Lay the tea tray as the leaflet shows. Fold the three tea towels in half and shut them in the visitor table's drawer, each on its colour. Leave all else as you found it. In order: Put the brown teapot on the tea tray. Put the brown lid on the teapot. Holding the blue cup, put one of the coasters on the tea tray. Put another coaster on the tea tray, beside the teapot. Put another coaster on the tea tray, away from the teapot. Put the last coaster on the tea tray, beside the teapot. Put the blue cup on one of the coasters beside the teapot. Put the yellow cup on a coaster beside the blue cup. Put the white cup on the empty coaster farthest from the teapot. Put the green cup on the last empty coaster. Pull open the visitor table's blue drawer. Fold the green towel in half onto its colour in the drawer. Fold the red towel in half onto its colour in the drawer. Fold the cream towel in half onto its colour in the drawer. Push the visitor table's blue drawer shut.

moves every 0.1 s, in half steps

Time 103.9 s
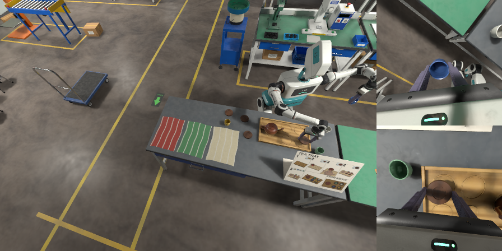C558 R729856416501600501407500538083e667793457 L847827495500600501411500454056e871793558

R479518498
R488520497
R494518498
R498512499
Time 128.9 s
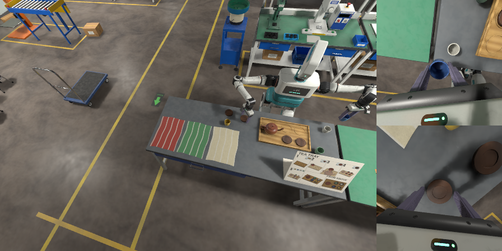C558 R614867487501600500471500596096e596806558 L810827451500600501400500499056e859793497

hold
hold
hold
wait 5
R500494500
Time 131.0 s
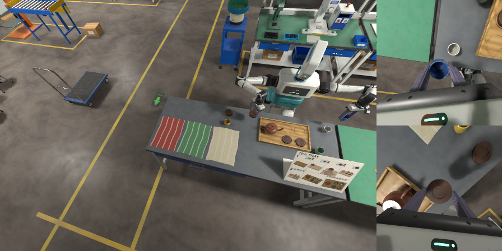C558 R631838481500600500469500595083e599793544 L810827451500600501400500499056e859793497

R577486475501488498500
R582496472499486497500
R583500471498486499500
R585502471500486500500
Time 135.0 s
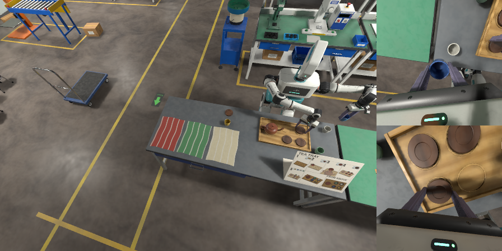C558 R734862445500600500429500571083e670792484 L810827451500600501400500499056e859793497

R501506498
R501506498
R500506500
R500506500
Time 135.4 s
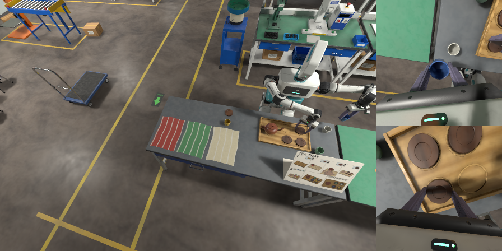C558 R734863445500600500429500570083e670793484 L810827451500600501400500499056e859793497

R500506500
R499506502
R497506501
R500500500
hold
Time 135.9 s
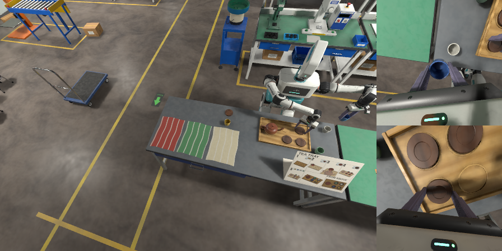C558 R734864445500600500429500571083e671793484 L810827451500600501400500499056e859793497

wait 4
R499500502500500500514
R499500502501500498511
hold
hold
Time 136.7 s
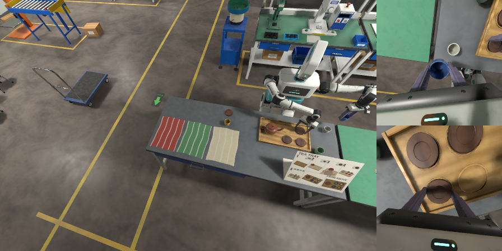C558 R734864445501600500429500571083e670793484 L810827451500600501400500499056e859793497

hold
hold
hold
hold
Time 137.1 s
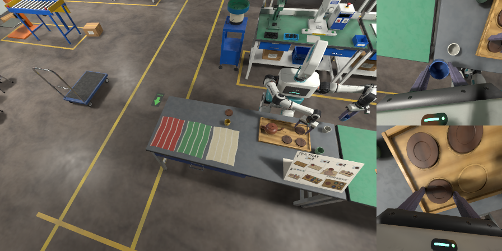C558 R734864445501600500429500570094e670793484 L810827451500600501400500499056e859793497

hold
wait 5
R500492500
R500482500
R500470500
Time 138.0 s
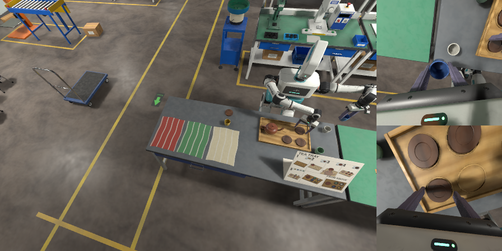C558 R734861445501600500429500570094e670792484 L810827451500600501400500499056e859793497

R500460500500500500504
R492448503
R485440511500500500505
R473432515
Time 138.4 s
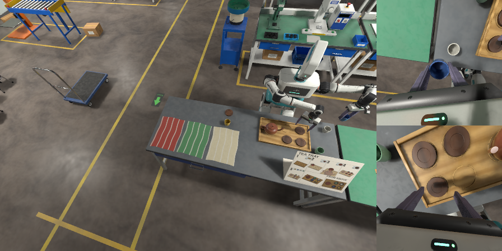C558 R732849447501600500429501570099e668787485 L810827451500600501400500499056e859793497

R464432520
R449446525502504501500
R437462529502508501500
R426478529502510501500
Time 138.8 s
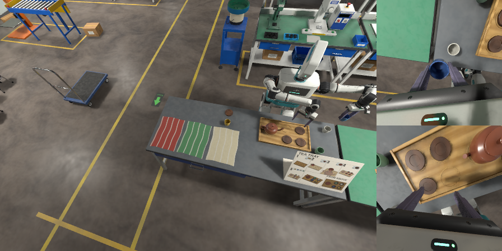C558 R720838452501600500432501573099e657781489 L810827451500600501400500499056e859793497

R420488528500512500506
R416496531500514500500
R416502533502514501500e422496538
R414502532502514501500
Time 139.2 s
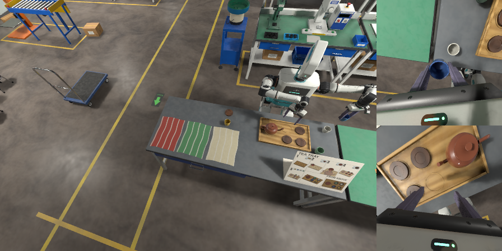C558 R701838459501600500440501580104e639780497 L810827451500600501400500499056e859793497

R412500532502514501503
R410498531502514501500
R410496531502514501500
R410498531501514503500
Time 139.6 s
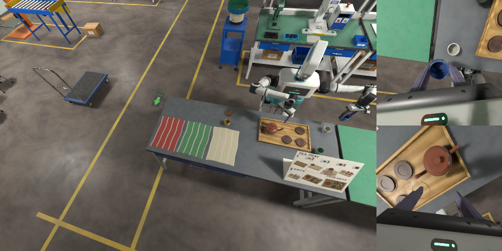C558 R681837466502600500449501586102e622782508 L810827451500600501400500499056e859793497

R411500529501514503508e444508559
R415500529502514501500e447510563
R418498532502512501500e452516561
R416498533502512501500e456518562
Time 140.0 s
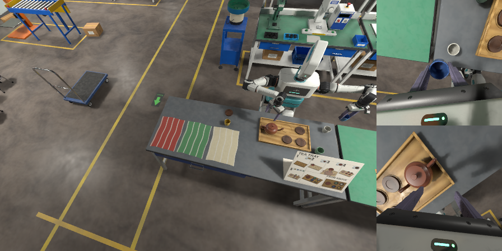C558 R662837473501600500458501591103e610785522 L810827451500600501400500499056e859793497

R414498532502514501500e461516566
R411500533502514501500
R411502533499514502500
R411502533499514502500
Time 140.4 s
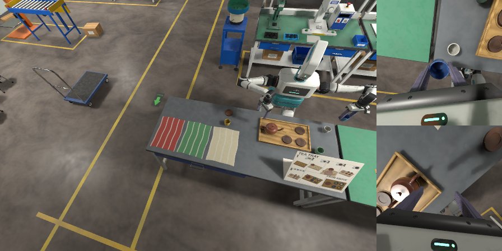C558 R642837480501600499468501595103e602790537 L810827451500600501400500499056e859793497

R410504531502514501504
R409506528502514501500
R411506529501514503500
R415506529501512503500
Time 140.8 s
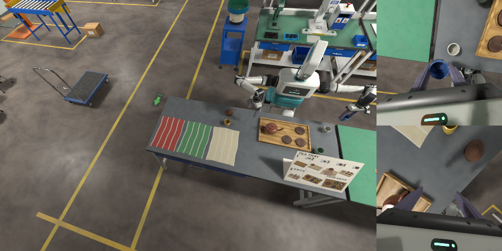C558 R623838487501600500478501598107e597797551 L810827451500600501400500499056e859793497

R420506528500512500497
R424508530500512500500
R429510532501510503500
R433514533501508503500
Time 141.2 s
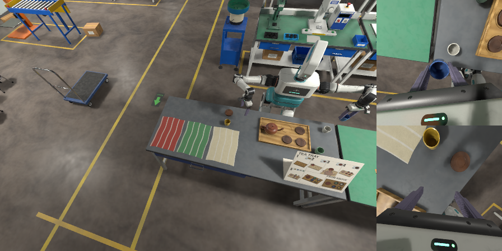C558 R606840494501600500486500599104e596802560 L810827451500600501400500499056e859793497

R435514532499510502500
R435514532500510500500
R435512532502510501500
R436512530501508503500
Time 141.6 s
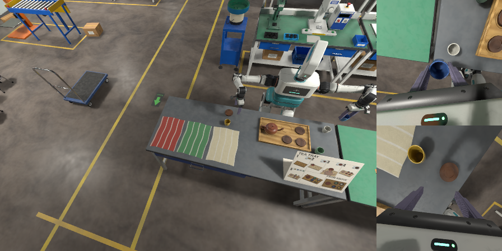C558 R592843501502600500494500600104e596806568 L810827451500600501400500499056e859793497

R438512527499508502500
R441516524500508500500
R448522522502508501500
R464530516501506503500
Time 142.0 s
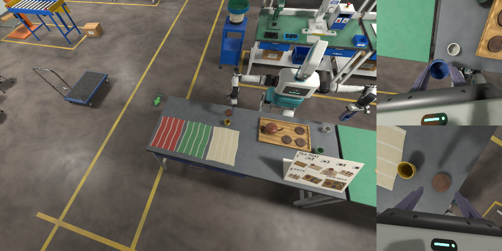C558 R580847506502600500500500600104e597808572 L809827451500600501400500499056e859793497

R479536509
R489540506
R495538502
R498530499
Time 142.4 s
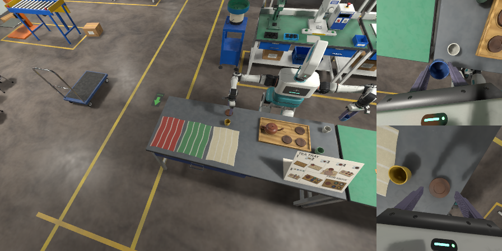C558 R577856507501600500500500600104e597810575 L810827451500600501400500499056e859793497

R500520500
hold
hold
R500500500
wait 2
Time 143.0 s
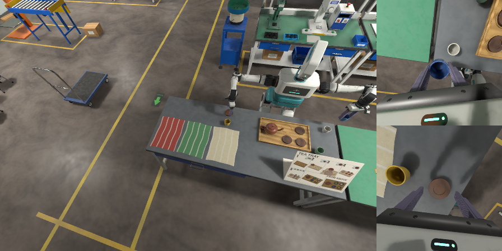C558 R577858507501600500500500600104e597810576 L810827451500600501400500499056e859793497

R500506500
R500512500500500500496
R500520500
R500528500500500500493
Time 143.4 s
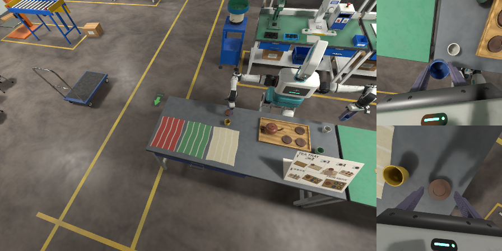C558 R577861507501600500500500600097e597810576 L810827451500600501400500499056e859793497

R500530500
R502528501
R502520501
R499514502
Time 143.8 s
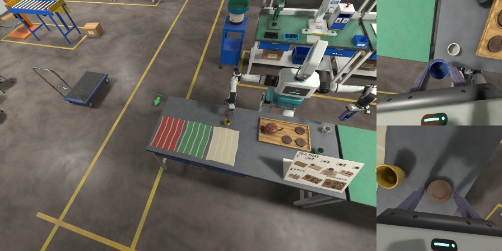C558 R578866507501600500500500600097e598811577 L810827451500600501400500499056e859793497

hold
hold
hold
R501500498498500499470
hold
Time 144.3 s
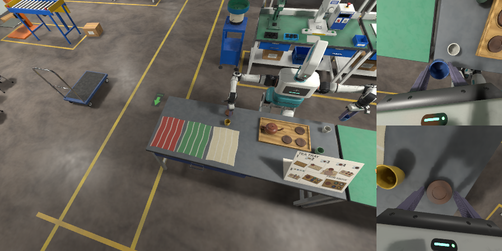C558 R577867507501600500500500600097e598811578 L810827451500600501400500499056e859793497

hold
hold
hold
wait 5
R499492502
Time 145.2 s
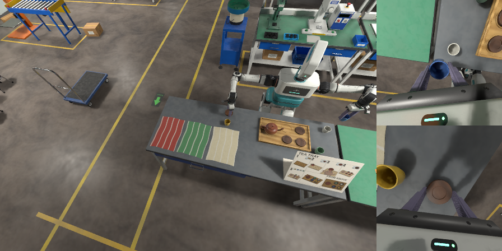C558 R578867507501600499500501600082e598811578 L810827451500600501400500499056e859793497

R497484501
R498474499
R499466497
R501458498
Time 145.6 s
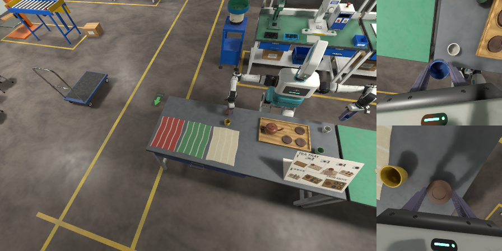C558 R577862507501600499500501600082e597811577 L810827451500600501400500499056e859793497

R505454498
R516450493
R530446488
R543446483
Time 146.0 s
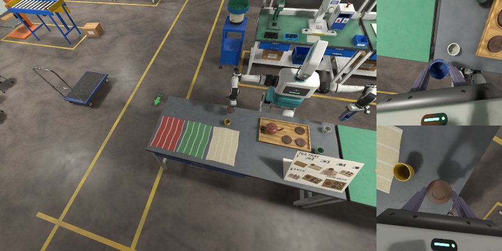C558 R581850505501600499500501600082e597809574 L809827451500600501400500499056e859793497

R552446478
R558452474503498499500
R563458471501496498500e499476470
R570472470500492500500e500474474
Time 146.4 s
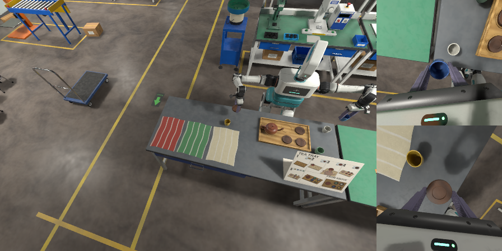C558 R593840500501600500499500600082e596805567 L810827451500600501400500499056e859793497

R575482470500488500500
R575492468501484498500
R575498468499484497500
R577498464499484497500
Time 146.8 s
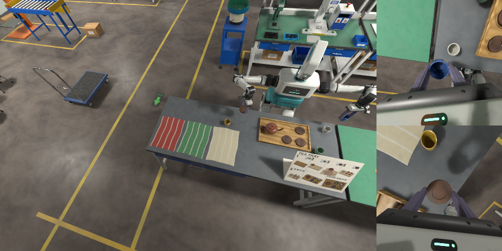C558 R610837493500600500488500599082e596801559 L810827451500600501400500499056e859793497

R579496463501482498500
R581496465500482500500e509472452
R582498468498484499500
R580498467499484497500
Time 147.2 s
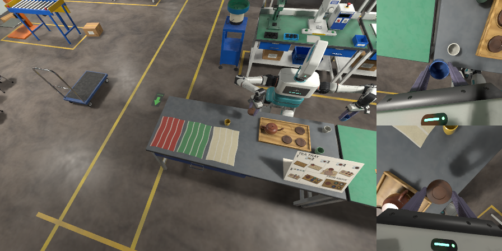C558 R628837485500600500475500597082e598795548 L810827451500600501400500499056e859793497

R581502465501482498500
R581502465500482500500
R579500469498484499500
R579500469499484497500e526476446
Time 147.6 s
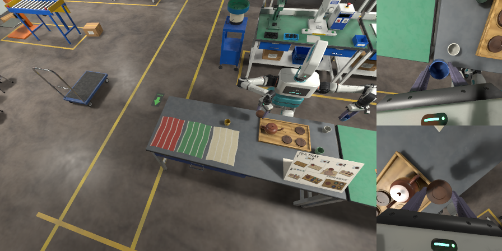C558 R646837478500600500462500593082e602791534 L810827451500600501400500499056e859793497

R579500469501482498500
R579500469500482500500
R582502468498484499500
R580502467499484497500
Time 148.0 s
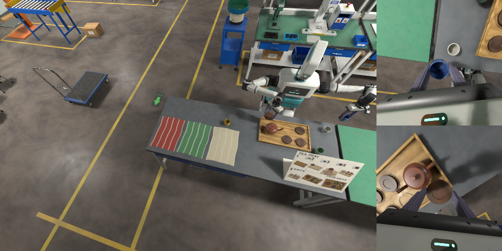C558 R664837471500600501450500587082e611786520 L810827451500600501400500499056e859793497

R580500467499482497500
R580500467498484499500e552482445
R579502469500484500500e555482449
R574510471500486500500
